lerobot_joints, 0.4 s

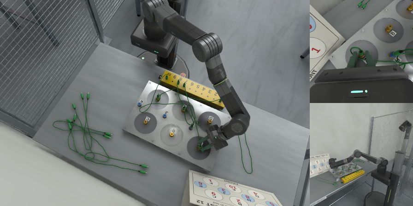R joints -59 79 30 -41 81 109, 605 522 78, 49 -42 -76, -64 -77 1, 25. Torso joints 489. Base. Camera 909 418 1195, -34 -17 -93, -44 90 0
{"j1.pos": -58.6, "j2.pos": 79.5, "j3.pos": 30.2, "j4.pos": -40.6, "j5.pos": 80.9, "j6.pos": 108.9, "grip.pos": 23, "t1.pos": 489.2, "forward.pos": 0.0, "left.pos": 0.0, "turn_left.pos": 0.0}

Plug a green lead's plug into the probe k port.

{"j1.pos": -60.1, "j2.pos": 75.5, "j3.pos": 32.7, "j4.pos": -40.3, "j5.pos": 80.6, "j6.pos": 108.5, "grip.pos": 23, "t1.pos": 489.3, "forward.pos": -0.1, "left.pos": 0.0, "turn_left.pos": 0.0}
